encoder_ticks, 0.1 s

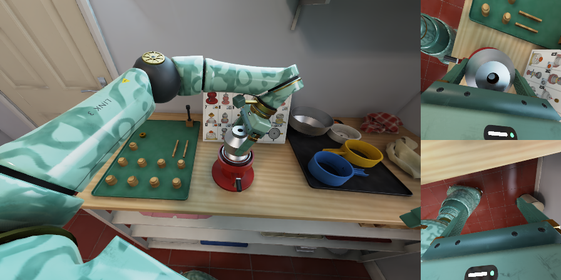R joints 97 71 -74 119 -130 131 -21, 400 -341 216, 0 0 -100, 37 -93 0, 110. L joints 109 6 -104 70 -128 138 125, 496 83 185, -18 39 -90, 91 42 0, 92. Torso joints 327. Base. Head 23 43. Camera 147 32 508, 67 28 -68, 39 -92 0
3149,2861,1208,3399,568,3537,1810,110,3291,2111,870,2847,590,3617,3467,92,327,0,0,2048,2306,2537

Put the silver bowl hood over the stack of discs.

3148,2860,1208,3399,568,3536,1810,110,3287,2111,871,2847,588,3613,3470,86,327,0,0,2048,2306,2537
